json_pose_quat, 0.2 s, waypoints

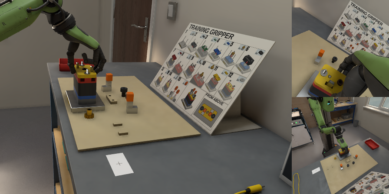R 577 -202 118, 2 7 -100, 97 -25 0, 51, tips 15 13 124, 24 79 125, 6 79 125, -10 40 66. Base. Camera 248 -919 340, 59 73 -36, 80 -60 9
{"arm": {"position": [0.577, -0.202, 0.118], "rotation": [0.021, -0.791, -0.611, -0.027], "gripper": 0.051, "thumb": [0.015, 0.013, 0.124], "index": [0.024, 0.079, 0.125], "middle": [0.006, 0.079, 0.125], "ring": [-0.010, 0.040, 0.066]}, "base": [0.000, 0.000, 0.000]}

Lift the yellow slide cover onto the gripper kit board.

{"arm": {"position": [0.577, -0.202, 0.120], "rotation": [0.021, -0.792, -0.609, -0.025], "gripper": 0.034, "thumb": [0.017, 0.041, 0.118], "index": [0.023, 0.063, 0.123], "middle": [0.006, 0.064, 0.122], "ring": [-0.010, 0.040, 0.061]}}
